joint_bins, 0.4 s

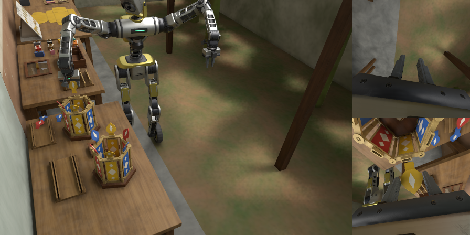R joints -48 136 4 68 -37 85 -6, 390 -487 296, -39 7 -92, -14 -99 -2, 53. L joints -34 133 16 91 127 -68 17, 452 393 340, 1 0 -100, -7 100 0, 30. Torso joints 469. Base. Camera 1920 -434 1233, -72 30 -63, 34 94 5

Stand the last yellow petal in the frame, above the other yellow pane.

110 131 141 121 124 139 132 112 128 128 128 128 128 128 128 69 128 128 128 128
